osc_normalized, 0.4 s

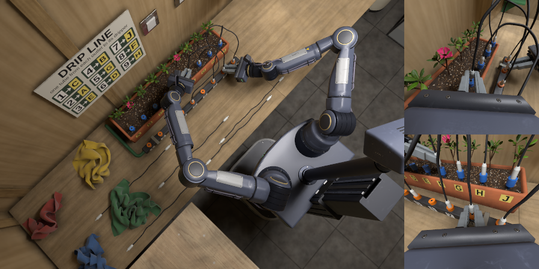R 598 -115 78, 79 37 -50, 42 -91 0, 11. L 699 44 142, 37 -78 -50, -91 -43 0, 11. Base. Camera 275 393 1307, 14 -15 -98, -72 -69 0

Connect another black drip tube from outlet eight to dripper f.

[0.009, 0.001, -0.045, 0.000, 0.000, 0.000, 1.00, -0.007, 0.016, -0.037, 0.000, 0.000, 0.000, 1.00, 0.000, 0.000, 0.000]
